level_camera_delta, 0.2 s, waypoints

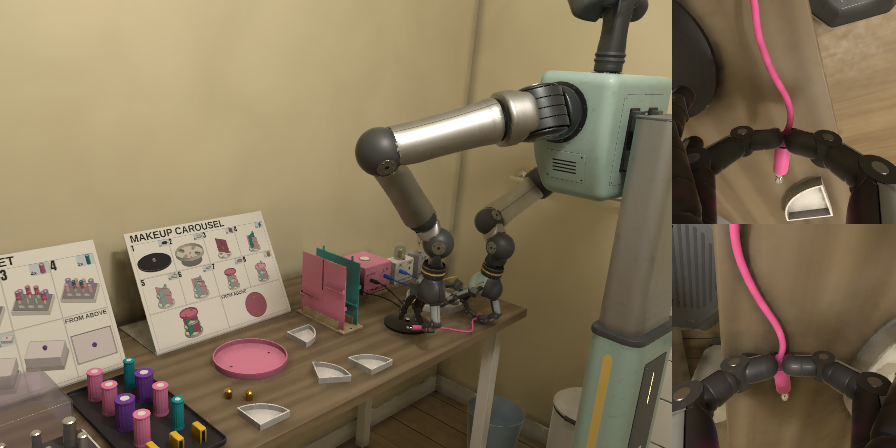R 438 700 1590, -15 98 14, -82 -20 54, 2, tips 0 -14 128, 23 97 134, 0 6 128, -23 97 133. L 259 655 1408, -5 100 5, 36 7 -93, 1, tips 0 10 129, 23 -77 145, 0 -8 131, -23 -78 145. Base. Camera 1492, 2 27 96, 100 -6 0

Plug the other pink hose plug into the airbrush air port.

R500487500500495500498t500504497i500494505m500496498r500494505 L500500500500500500499t500495497i500499500m500508495r500500500 B500500500
